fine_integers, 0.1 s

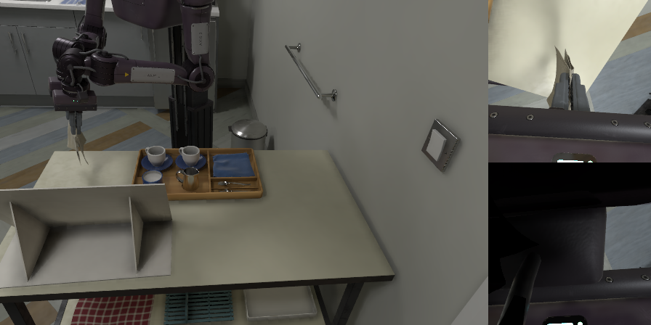R 377 -31 186, 16 -6 -99, 92 -35 17, 3. L 410 60 184, 16 -6 -98, 92 -34 18, 3. Base. Camera 803 1020 758, -64 -50 -58, -65 76 7
37726,-3091,18565,24618,17066,1461,265,40952,6033,18388,24561,17119,1528,319,0,0,0

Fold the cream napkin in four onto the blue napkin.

38144,-3292,19701,24187,17723,1505,335,41066,6028,19624,24203,17667,1562,350,-2,-1,0
